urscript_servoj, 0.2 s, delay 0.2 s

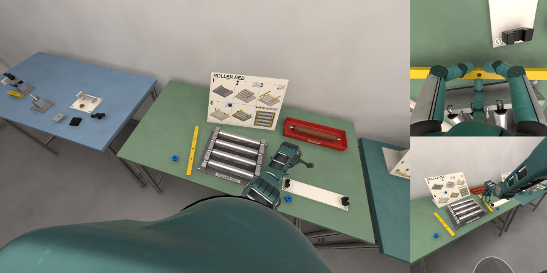R joints 19 33 47 -17 -44 -152, 580 -197 39, 1 1 -100, -78 63 0, 25, tips 0 -19 151, 16 9 150, -21 12 152. Torso joints 828. Base. Camera 96 26 861, 52 21 -83, 37 -93 0
servoj([0.3373, 0.5840, 0.8237, -0.3026, -0.7612, -2.6459])
rq_move(212)
set_thumb([0.000, -0.019, 0.151])
set_index([0.016, 0.009, 0.150])
set_middle([-0.021, 0.012, 0.152])
set_torso([0.828])
set_base([0.000, 0.000, 0.0000])

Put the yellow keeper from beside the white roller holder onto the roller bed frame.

servoj([0.3375, 0.5738, 0.8663, -0.2920, -0.7938, -2.6605])
rq_move(237)
set_thumb([0.000, -0.016, 0.149])
set_index([0.010, 0.006, 0.147])
set_middle([-0.011, 0.007, 0.148])
